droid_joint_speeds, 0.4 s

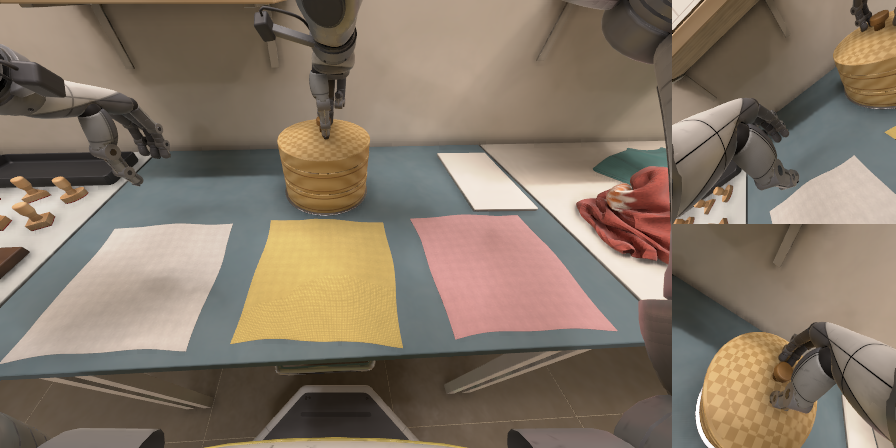R joints 116 43 -82 89 -94 80 -107, 608 24 963, 0 2 -100, 100 0 0, 49, tips 13 19 134, 25 85 135, 7 84 135, -11 44 70. L joints 82 104 -50 125 -89 74 -132, 471 319 954, 10 0 -99, -99 0 -10, 55, tips 13 -15 134, 24 -86 136, 7 -86 135, -11 -87 131. Torso joints 455. Base. Head 0 46. Camera 134 2 1155, 69 0 -72, 0 -100 0

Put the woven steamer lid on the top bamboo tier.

[0.02, 0.00, 0.01, -0.02, 0.02, 0.02, -0.02, 0.45, 0.001, 0.013, -0.001, 0.002, -0.001, 0.001, 0.000, 0.002, 0.002, 0.000, 0.000, 0.000, 0.00, 0.00, 0.00, 0.00, 0.00, 0.00, 0.00, 0.47, 0.000, 0.000, 0.000, 0.000, 0.000, 0.000, 0.000, 0.000, 0.000, 0.000, 0.000, 0.000, 0.000, 0.000, 0.000, 0.000, 0.00, 0.00]
